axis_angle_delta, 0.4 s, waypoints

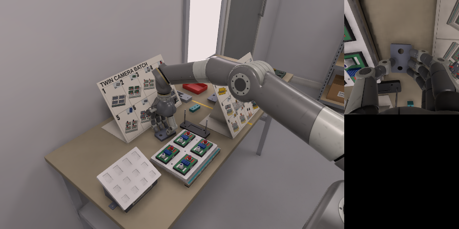R 814 -41 36, 0 0 -100, 100 -4 0, 31, tips 0 -28 175, 30 26 178, 0 26 178, -30 26 178. Base. Camera 166 517 739, 59 -55 -59, -68 -73 0

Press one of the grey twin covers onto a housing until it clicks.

position: 0.0 0.0 2.5; gripper: 1.6; thumb: 0.0 1.0 -0.3; index: 0.0 -0.5 -0.1; middle: 0.0 -0.4 -0.1; ring: 0.0 -0.5 -0.1
base: 0.0 0.0 0.0
